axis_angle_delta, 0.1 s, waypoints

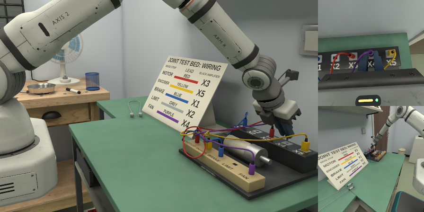R 782 -199 100, 60 2 -80, 4 -100 0, 13. Base. Camera 124 -710 372, 43 87 -26, 90 -44 1

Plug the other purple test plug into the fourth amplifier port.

position: 0.0 0.1 -0.5; gripper: 0.0
base: 0.0 0.0 0.0
